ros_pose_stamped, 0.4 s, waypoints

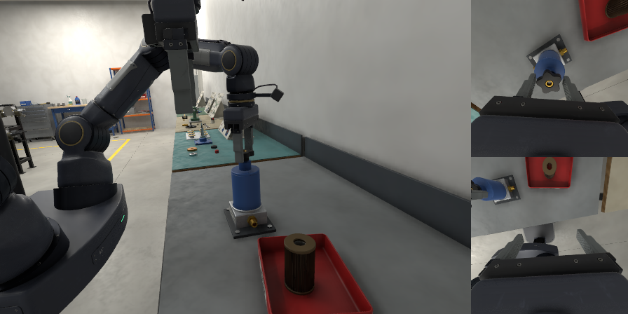R 404 -194 1184, 0 0 -100, 0 -100 0, 110. L 513 38 1031, 0 0 -100, -50 -87 0, 55. Base. Camera 435 -580 1205, 9 96 -28, 99 -11 -6
right_pose: {position: {x: 0.4035, y: -0.1943, z: 1.1839}, orientation: {x: 1.000, y: 0.001, z: -0.001, w: 0.001}}
right_gripper: {position: 0.1100}
left_pose: {position: {x: 0.5133, y: 0.0380, z: 1.0307}, orientation: {x: -0.966, y: 0.259, z: 0.001, w: 0.000}}
left_gripper: {position: 0.0552}
base: {forward: 0.0000, left: 0.0000, turn_left: 0.000}

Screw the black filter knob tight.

right_pose: {position: {x: 0.4035, y: -0.1942, z: 1.1839}, orientation: {x: 1.000, y: 0.001, z: -0.001, w: 0.001}}
left_pose: {position: {x: 0.5135, y: 0.0377, z: 1.0307}, orientation: {x: -0.970, y: 0.242, z: 0.002, w: 0.001}}
left_gripper: {position: 0.0639}
base: {forward: 0.0001, left: 0.0001, turn_left: 0.000}
